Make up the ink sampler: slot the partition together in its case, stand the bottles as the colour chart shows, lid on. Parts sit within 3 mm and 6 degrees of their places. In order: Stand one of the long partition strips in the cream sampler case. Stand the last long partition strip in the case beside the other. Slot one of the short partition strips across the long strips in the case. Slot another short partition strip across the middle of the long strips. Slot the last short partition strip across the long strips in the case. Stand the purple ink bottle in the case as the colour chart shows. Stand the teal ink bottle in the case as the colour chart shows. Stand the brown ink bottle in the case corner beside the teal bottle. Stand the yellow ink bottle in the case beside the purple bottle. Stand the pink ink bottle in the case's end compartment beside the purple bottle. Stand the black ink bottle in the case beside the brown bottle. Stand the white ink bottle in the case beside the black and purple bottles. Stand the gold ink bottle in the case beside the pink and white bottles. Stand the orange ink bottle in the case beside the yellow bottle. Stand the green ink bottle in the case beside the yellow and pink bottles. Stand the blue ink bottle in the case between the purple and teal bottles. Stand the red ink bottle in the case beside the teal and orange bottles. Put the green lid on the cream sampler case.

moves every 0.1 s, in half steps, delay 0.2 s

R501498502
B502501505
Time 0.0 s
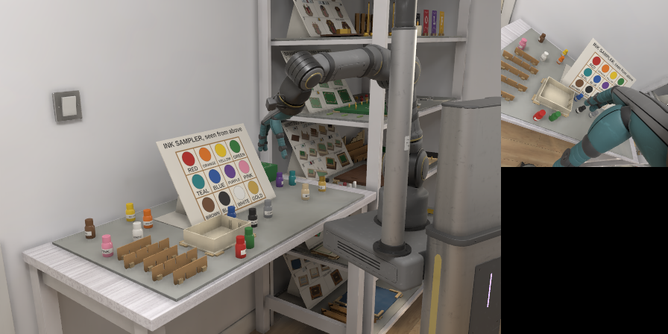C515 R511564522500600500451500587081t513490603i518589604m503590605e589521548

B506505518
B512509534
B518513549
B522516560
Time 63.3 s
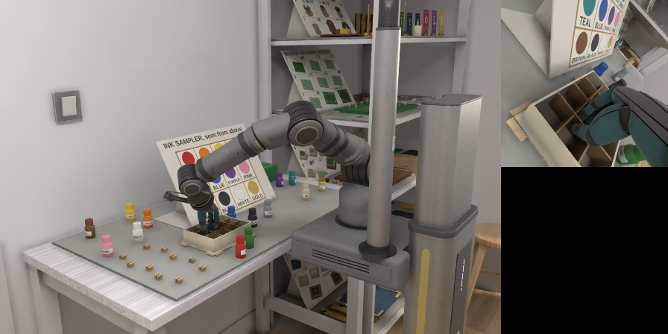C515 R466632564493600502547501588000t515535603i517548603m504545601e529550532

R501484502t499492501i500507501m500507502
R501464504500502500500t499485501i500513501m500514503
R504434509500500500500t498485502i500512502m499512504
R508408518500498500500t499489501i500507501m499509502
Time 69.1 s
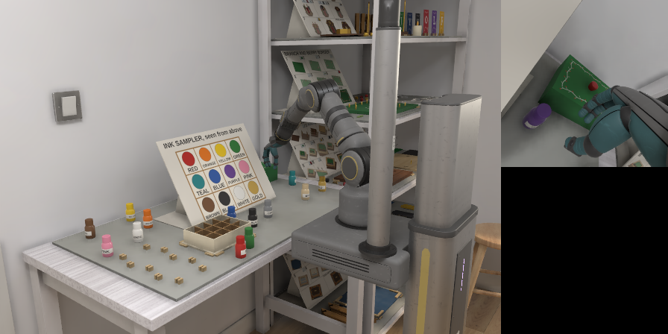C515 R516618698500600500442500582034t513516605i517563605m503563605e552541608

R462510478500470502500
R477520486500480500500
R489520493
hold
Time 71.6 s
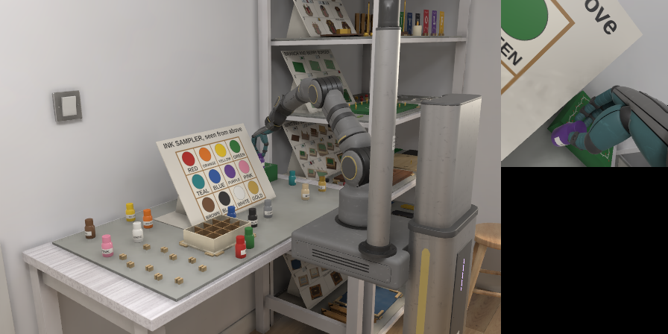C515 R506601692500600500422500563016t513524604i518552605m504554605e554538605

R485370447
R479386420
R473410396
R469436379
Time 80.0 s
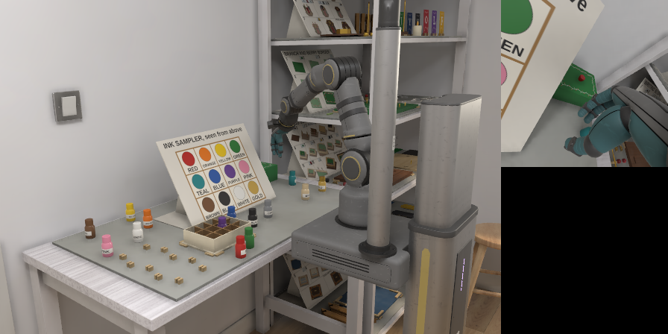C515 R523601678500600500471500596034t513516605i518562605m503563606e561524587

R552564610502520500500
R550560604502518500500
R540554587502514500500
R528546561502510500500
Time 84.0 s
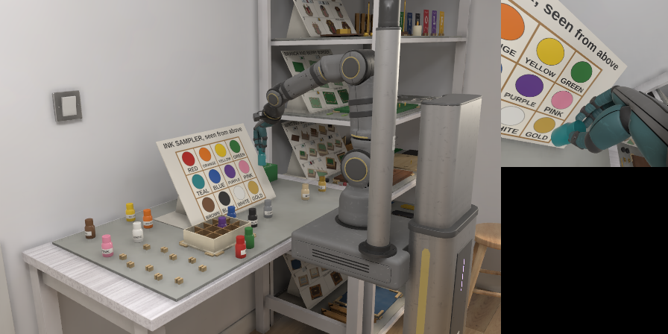C515 R505588644500600500456500590016t512525604i518553605m503554605e572519568

R437502374500482500500
R435510376498482500500
R437516376498482500500
R436524378498480500500
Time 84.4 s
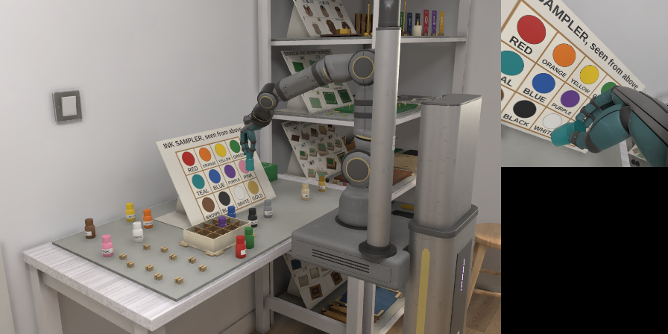C515 R495588623500600501447499585016t512525604i518553605m503554605e576519563

R438530379498480500500
R438538379498480500500
R440544381500482502500
R440548381500482502500
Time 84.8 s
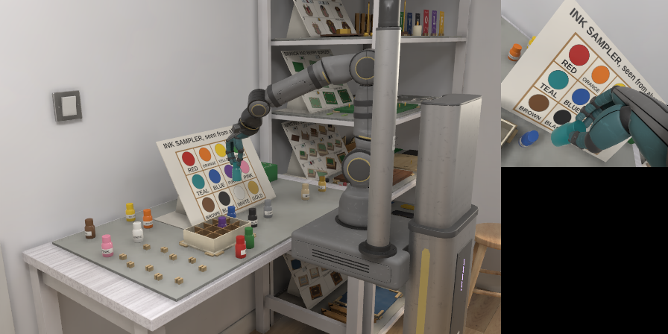C515 R485591603500600500438500579016t512525604i518553605m503554605e574519562

R441550384500482502500
R441552384498482501500
R441554386498482500500
R445556393498482500500
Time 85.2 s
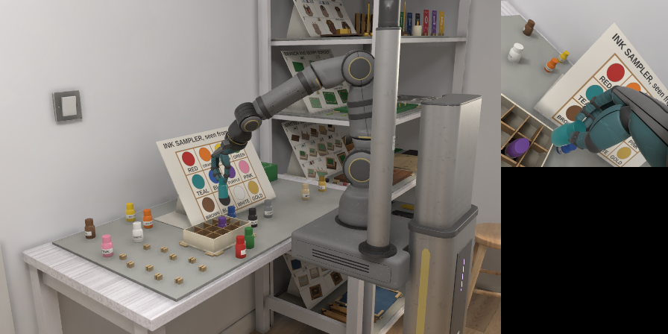C515 R475599584500600501431500572016t512525604i518553605m503554605e566519564

R452556407500484500500
R467552434
R483546463500494502500
R493532486
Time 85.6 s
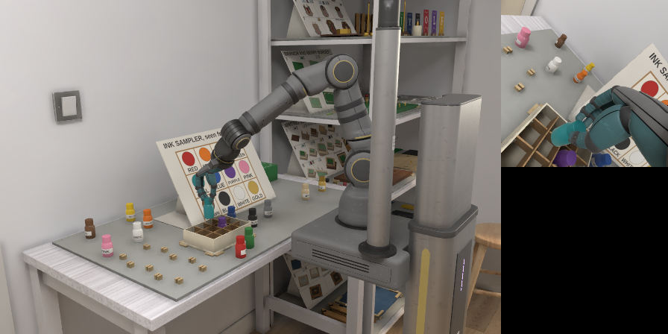C515 R466608566501600500424500565016t512525604i518553605m503554605e554522565

hold
hold
hold
hold
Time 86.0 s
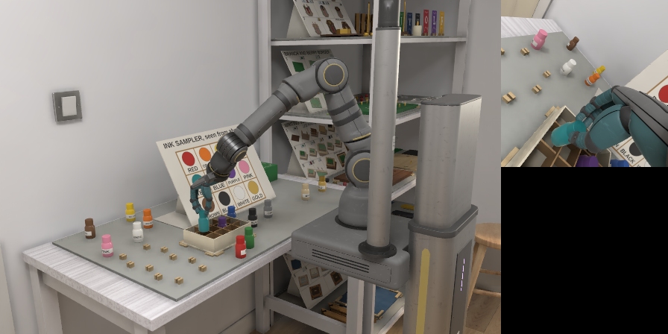C515 R463614561500600500422500563016t512525604i518553605m503554605e549524565

R499502504
R497506503
R497520503
R499536504
R501546502
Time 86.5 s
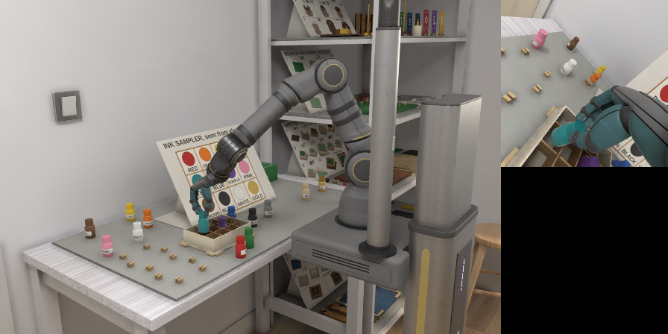C515 R463614561500600500422500563016t512525604i518553605m503554605e548524565

R501548502
R502540500
R501528502
hold
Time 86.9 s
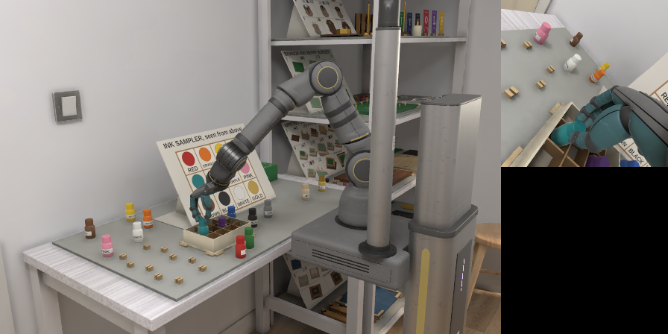C515 R463621561500600500422500563016t512525604i518553605m503554605e545526565

R500506502
hold
hold
hold
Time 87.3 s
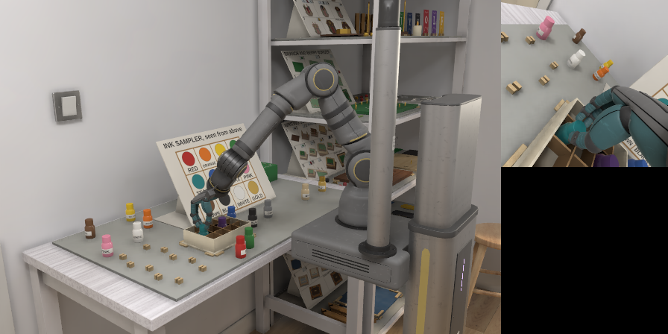C515 R463624561500600500422500563016t512525604i518553605m503554605e543527565

Rt501507498i500496499m500498499
Rt500501500i500500501m500500501
Rt500499500i500501500m500501500
Rt500499500i500502500m500502500
Rt500498500i500502500m500503500
R501498502t500498500i500503500m500503500
R501488502t500493500i500507500m500507500
R501476502i500507500
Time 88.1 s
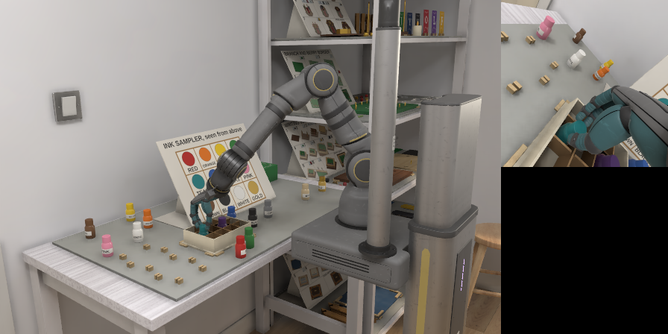C515 R463625561500600500422500563020t512522605i518555605m503556605e543527565

R500466500
R500464500
R502474500
Rt501500500
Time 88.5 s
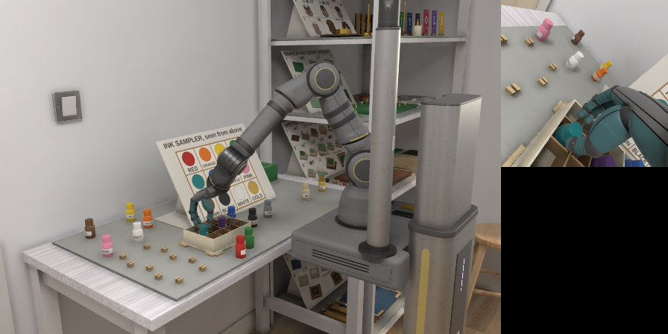C515 R463622561500600500422500563033t512516605i518562605m503562605e544526565

hold
R500498502
hold
hold
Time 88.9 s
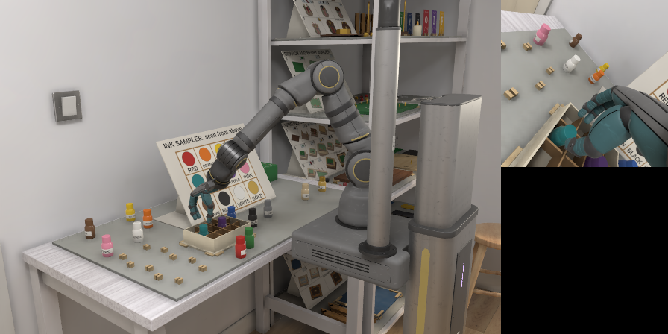C515 R463619561500600500422500563034t513516605i518562605m503563605e546525565

B501503500
B502512500
B504525501
B506537501
B507547500
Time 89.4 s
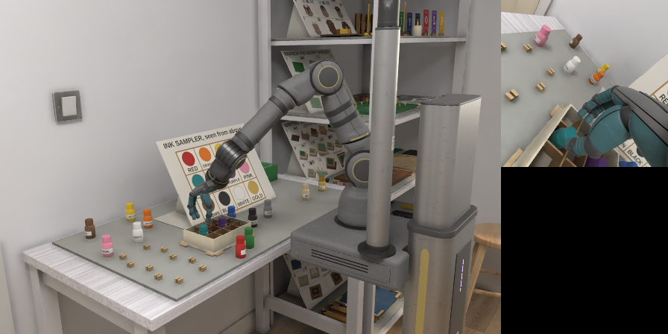C515 R462618560500600500422500563034t513516605i518562605m503563605e544525564

B508555500
B509560501
B510562501
B510560501
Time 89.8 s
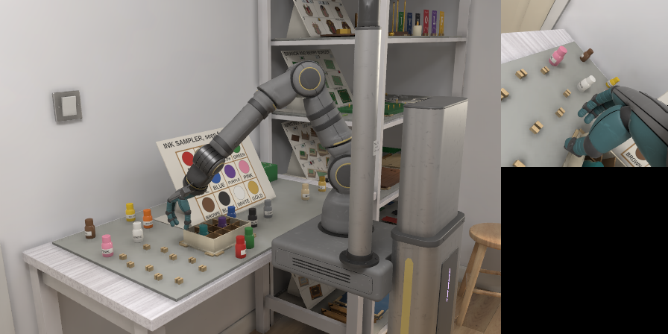C515 R447618546500600500422500563034t513516605i518562605m503563605e530525550

B509556501
B507549501
B506539500
B504527500
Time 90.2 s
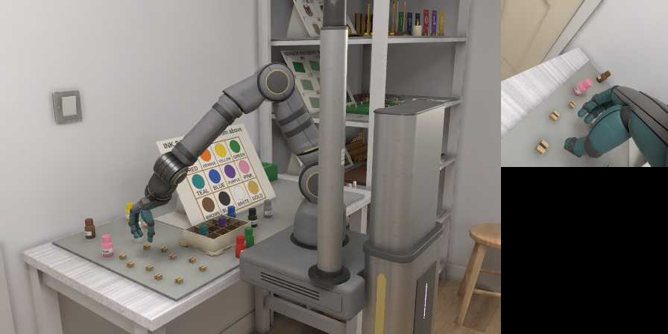C515 R427619528500600500422500563034t513516605i518562605m503563605e510525533

B502514500
hold
hold
hold
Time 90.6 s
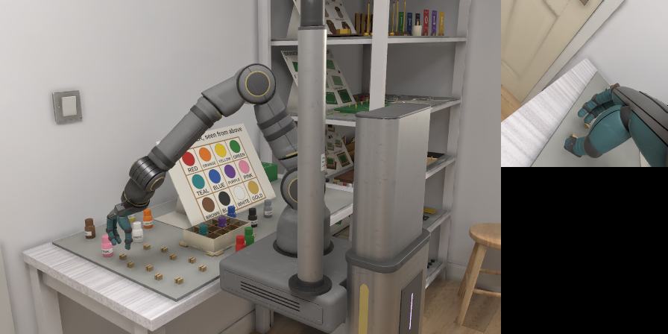C515 R418619520500600500422500563034t513516605i518562605m503563605e501525524

hold
R497488503
R495478513
R478478538
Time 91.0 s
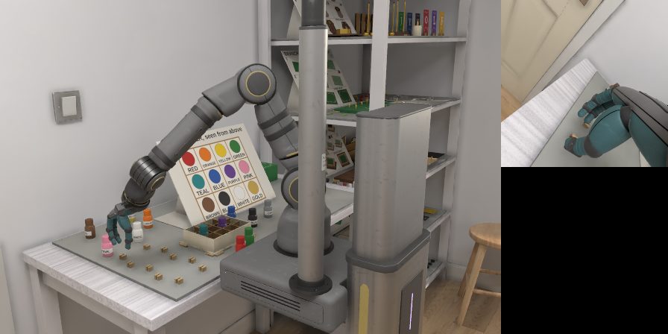C515 R418619520500600500422500563034t513516605i518562605m503563605e501525524

R458486566
R442494590
R431498606
R427498614
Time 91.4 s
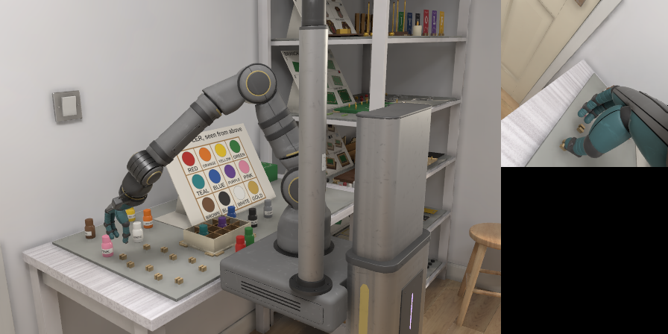C515 R415616524500600500422500563034t513516605i518562605m503563605e501525526

R427498615
R427498617
R425498617
R425500617
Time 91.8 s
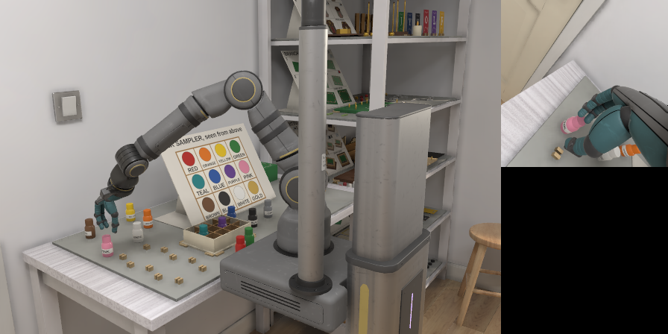C515 R403616541501600500422500563034t513516605i518562605m503563605e494530532

R425500617
R425500617500502502500
R425500615
R431506608
